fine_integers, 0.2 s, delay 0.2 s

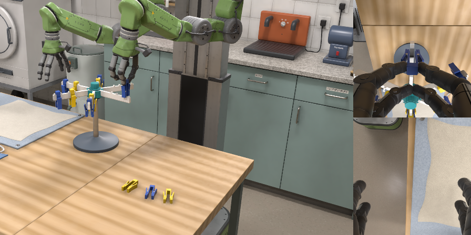R 346 -473 164, 0 0 -100, 100 7 0, 126, tips 18 -74 147, 18 74 147, -18 74 147, -18 -74 147. L 532 1 277, 0 -18 -98, 100 -2 0, 10, tips 18 13 146, 18 -13 146, -18 -5 144, -18 7 144. Base. Camera 1740 828 741, -83 -42 -38, -47 88 5
34556,-47319,16441,-21384,-22962,-38,12610,1842,-7384,14667,1842,7367,14672,-1842,7368,14672,-1842,-7366,14673,53169,122,27704,21506,21064,-1915,1029,1794,1300,14638,1842,-1329,14642,-1842,-462,14395,-1842,691,14392,0,0,0

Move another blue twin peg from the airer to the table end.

34565,-47322,16442,-21389,-22969,-31,12610,1842,-7381,14669,1842,7362,14675,-1842,7362,14675,-1842,-7362,14675,53107,79,29637,21530,21076,-1942,0,1796,120,14148,1842,453,13943,-1842,611,13913,-1842,-279,14004,-14,-18,-1
